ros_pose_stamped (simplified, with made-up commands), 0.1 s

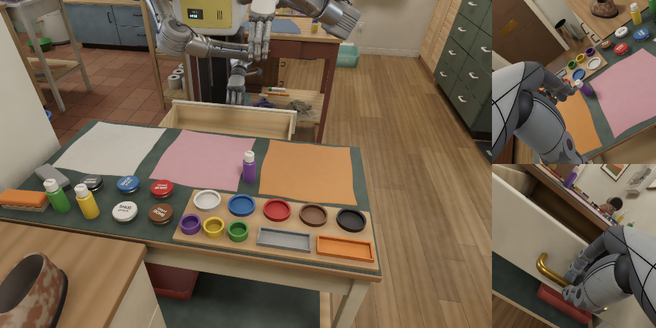R 365 170 724, 39 -1 -92, 92 -2 39, 6, tips 18 45 133, 24 66 136, 6 67 136, -11 66 131. L 615 278 1071, 0 0 -100, -100 0 0, 104, tips 9 10 133, 25 -112 135, 7 -113 135, -11 -113 131. Base. Camera 1505 383 1376, -77 -12 -63, -15 99 0
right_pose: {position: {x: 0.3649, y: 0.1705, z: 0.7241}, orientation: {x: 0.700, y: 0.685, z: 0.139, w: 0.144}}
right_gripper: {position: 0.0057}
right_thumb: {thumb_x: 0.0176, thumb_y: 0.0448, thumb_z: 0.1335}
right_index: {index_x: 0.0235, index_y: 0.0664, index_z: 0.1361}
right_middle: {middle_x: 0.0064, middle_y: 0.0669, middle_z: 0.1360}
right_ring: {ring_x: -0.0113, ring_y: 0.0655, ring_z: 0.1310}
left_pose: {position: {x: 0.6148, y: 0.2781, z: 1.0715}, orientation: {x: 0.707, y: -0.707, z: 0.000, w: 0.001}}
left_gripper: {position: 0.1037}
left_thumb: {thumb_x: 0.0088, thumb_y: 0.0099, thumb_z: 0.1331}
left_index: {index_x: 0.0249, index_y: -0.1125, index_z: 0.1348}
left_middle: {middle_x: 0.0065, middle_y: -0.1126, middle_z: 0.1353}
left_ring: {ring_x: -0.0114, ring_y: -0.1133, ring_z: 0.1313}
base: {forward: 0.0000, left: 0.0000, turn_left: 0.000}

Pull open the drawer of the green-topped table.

right_pose: {position: {x: 0.3514, y: 0.1707, z: 0.7230}, orientation: {x: 0.703, y: 0.688, z: 0.124, w: 0.128}}
right_gripper: {position: 0.0000}
right_thumb: {thumb_x: 0.0181, thumb_y: 0.0688, thumb_z: 0.1225}
right_index: {index_x: 0.0217, index_y: 0.0467, index_z: 0.1284}
right_middle: {middle_x: 0.0062, middle_y: 0.0560, middle_z: 0.1309}
right_ring: {ring_x: -0.0112, ring_y: 0.0600, ring_z: 0.1291}
left_pose: {position: {x: 0.6148, y: 0.2778, z: 1.0714}, orientation: {x: 0.707, y: -0.707, z: -0.001, w: 0.001}}
